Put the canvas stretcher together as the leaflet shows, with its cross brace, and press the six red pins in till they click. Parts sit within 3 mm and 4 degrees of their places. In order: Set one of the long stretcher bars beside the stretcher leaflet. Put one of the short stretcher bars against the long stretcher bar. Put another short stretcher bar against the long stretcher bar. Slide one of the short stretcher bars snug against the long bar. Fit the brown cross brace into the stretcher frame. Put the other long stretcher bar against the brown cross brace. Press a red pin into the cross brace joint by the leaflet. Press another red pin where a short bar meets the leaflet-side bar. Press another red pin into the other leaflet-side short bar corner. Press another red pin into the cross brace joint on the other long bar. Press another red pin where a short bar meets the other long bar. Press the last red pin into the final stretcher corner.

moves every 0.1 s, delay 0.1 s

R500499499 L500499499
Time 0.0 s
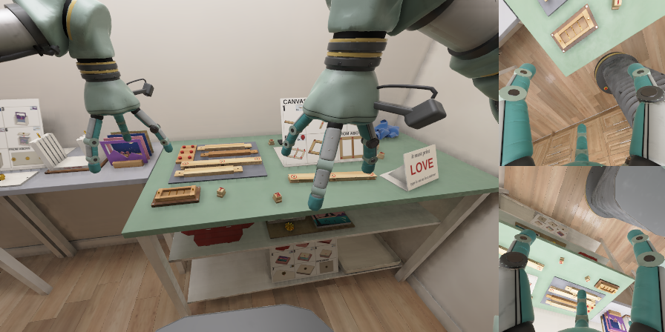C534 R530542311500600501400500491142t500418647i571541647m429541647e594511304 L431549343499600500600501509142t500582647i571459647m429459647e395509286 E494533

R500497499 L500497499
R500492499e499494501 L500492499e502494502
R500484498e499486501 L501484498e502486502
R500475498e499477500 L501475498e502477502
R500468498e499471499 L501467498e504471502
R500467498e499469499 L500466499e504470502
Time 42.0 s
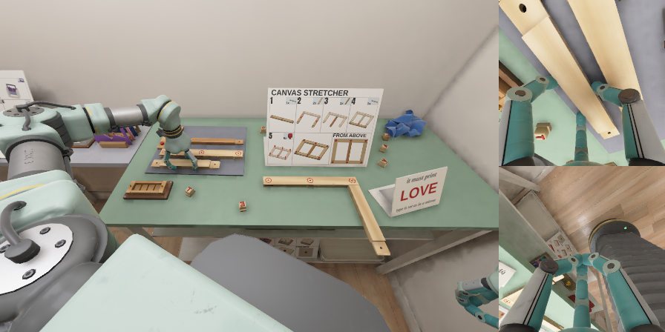C548 R612614258500600501411500453000t500495646i505503647m495503647e640552194 L435634376500600500504500600061t500525649i538476647m462475647e390557324 E527548

Lt500483493i500506500m499506500
Lt500482492i502506499m498506500
Lt500482492i503506500m497506500
hold
hold
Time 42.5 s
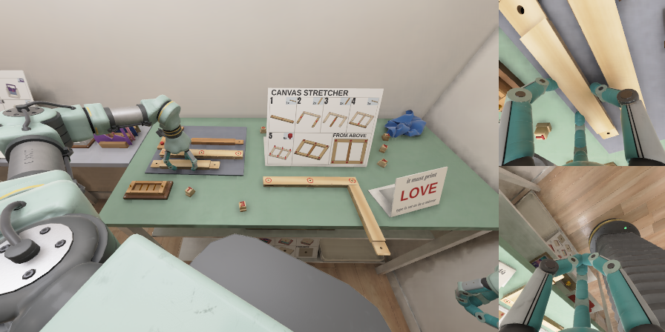C548 R612614258500600501411500453000t500495646i505503647m495503647e640552194 L435634376500600500504500600060t500522648i537474647m462474647e390557324 E527548

R495499510501497501500 L500486498
R490500523502494502500 L503473496500499501500
R483500543504488504500 L514462493500494500500
R478501557505484505500 L528460488500488500500
R475502568506481506500 L543470484500481500500
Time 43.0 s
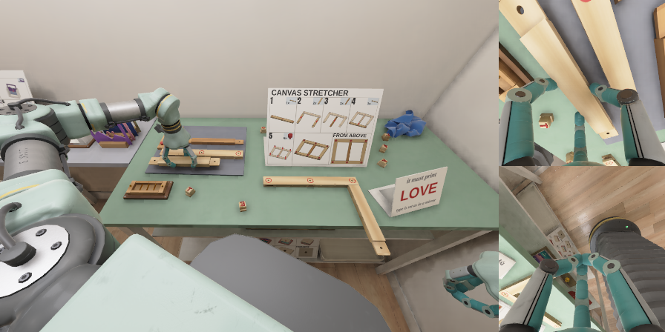C548 R609614266497600503415499447000t500495646i505503647m495503647e641552200 L437627375499600500501500600060t500522647i538473647m462473647e390555324 E527548

R474503572507480506500 L555481479500476500500e522496520
R472504574508479505500 L565492473500471500500
R470504576509479505500 L572496466500466500500
R469504578510479505500 L574497458500463500500
R468504579510480505500 L574498452500461500500
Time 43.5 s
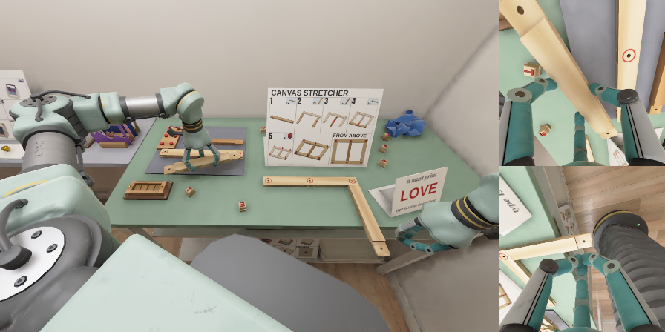C548 R599616295488599510433499426000t500495646i505503647m495503647e639555226 L460621365499600500466500594061t500522647i538473647m462473647e397554330 E527548

R467504578510480504500 L572499448500461500500
R467504577510480504500 L570500445500461499500
R467505574511480503500 L568500442500460499500e557519526
R468506571511480503500 L565499440500460499500e563519524
R471510570511481503500 L564499438500460499500
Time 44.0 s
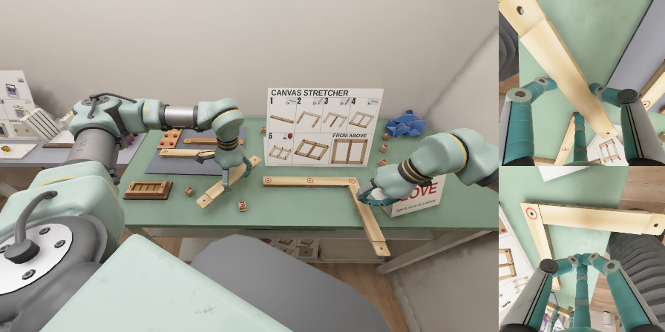C548 R586618326479596517456506411000t500495646i505503647m495503647e630559251 L488622345499600500423500564061t500522647i538473647m462473647e415560340 E527548

R473514568511483503500 L561501436500461500500
R476522559510486502500 L555502437500464499500
R478529547508489501500 L547504440499467500500
R484531530 L538512447499471499500
R490529517 L530523454499476499500
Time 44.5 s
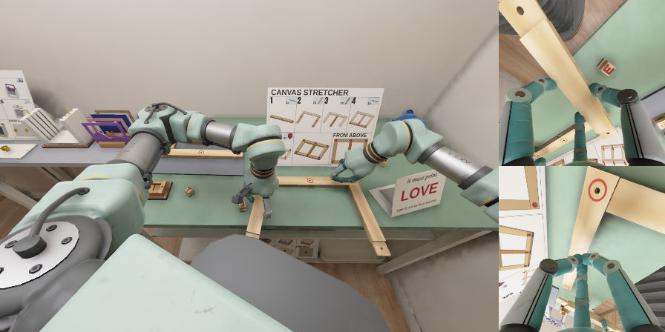C548 R575626350471593523475516405000t500495646i505503647m495503647e616565269 L509622321500600500402500520061t500522647i538473647m461473647e442569347 E527548

R494523507502499500500 L520529467500483499500
R497518503 L512529480
R498511500 L505521491500496500500
hold
Ri464479463
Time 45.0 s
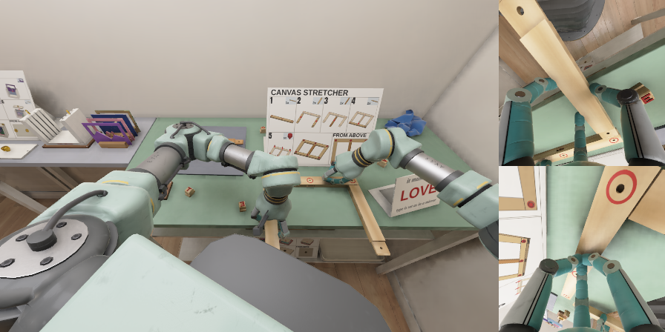C548 R573633354471592525477519405000t500495646i504503647m495503647e611571273 L516632312500600500400500502061t500522647i538473647m461473647e455580345 E527548

hold
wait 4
L500499501
hold
hold
hold
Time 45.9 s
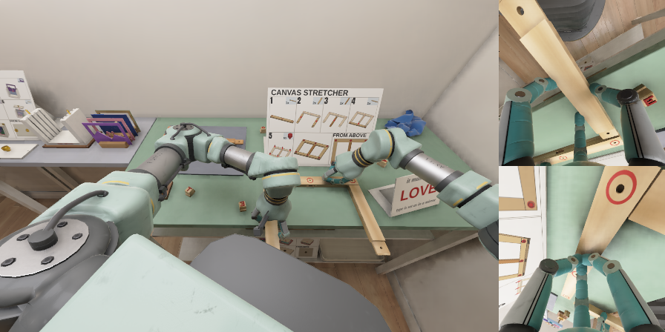C548 R574633355471592525477519405000t500495646i504503646m495503647e611571273 L516633312500600499400500502061t500522647i538473647m461473647e455581344 E527548

hold
L500501501501500500500
L501504503
L501507504
L501508504
L500506505
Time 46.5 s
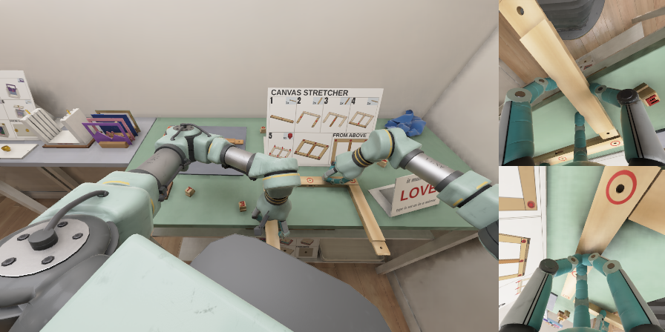C548 R574633355471592525477519405000t500495646i504503646m495503647e611571273 L517635313500600500400500502061t500522647i538473647m461473647e455582344 E527548

L500503507
L501501508
L501500509
L501500512
L500499515
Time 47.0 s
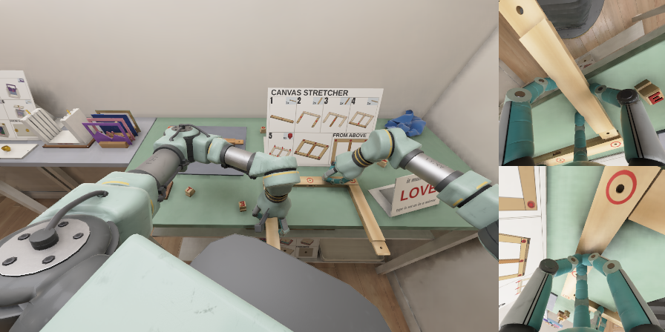C548 R574633355471592525477519405000t500495646i504503646m495503647e611571273 L517636316500600500400500502061t500521647i539473647m461473647e454582344 E527548

L500499517
L500498518
L501498517
Rt500529478 L502499516
L502499514501500499500
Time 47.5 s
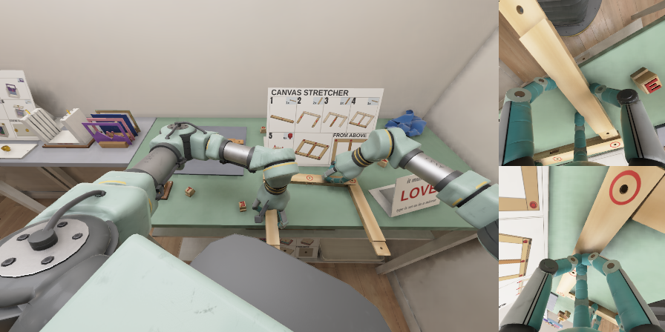C548 R573633355471592526477519405000t500494646i504502646m495502647e611571273 L517636322500600500400500502061t500521647i539473647m462473647e452581344 E527548

L501499511
hold
L500499504
hold
hold
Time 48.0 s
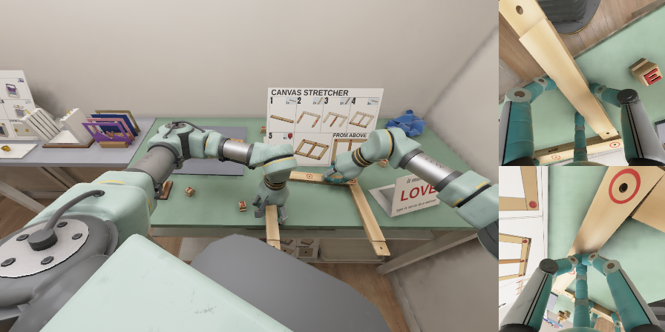C548 R573633355471592526477519405000t500494646i504502646m495502647e611571273 L518636325501600500400501502061t500521647i539473647m461473647e450580345 E527548

hold
R500499500499505500500 L500499499
R501495504499510500500 L500499497
R501495506499511500500
R500498507499510500500
R499503504
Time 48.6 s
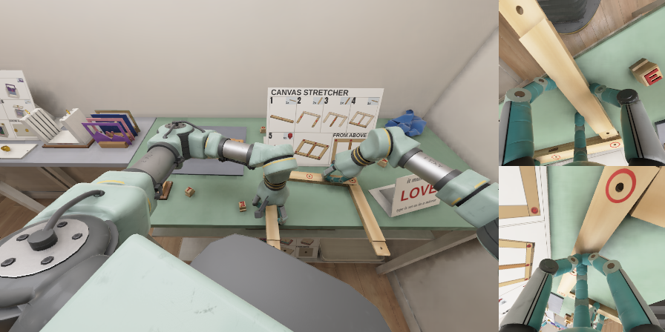C548 R574633356473592527469518407000t500494646i505503647m495503647e611571273 L517636324501600500400501502061t500521647i539473647m461472647e450580344 E527548

R499507502
R499507500
R499507499
hold
hold
